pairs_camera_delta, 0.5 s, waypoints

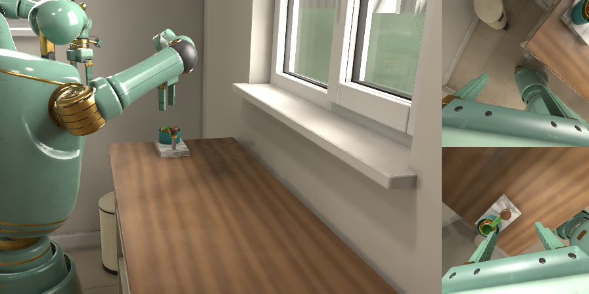R -187 -148 1595, -3 95 30, -23 29 -93, 80. L -507 -241 1684, -3 95 30, 65 25 -72, 110. Base. Camera 541, 3 -95 -30

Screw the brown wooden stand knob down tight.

R: position x=-8 y=-8 z=-12 rotation rx=+0.3 ry=+0.1 rz=-0.3 | base forward=+0 left=+0 turn_left=+0.0
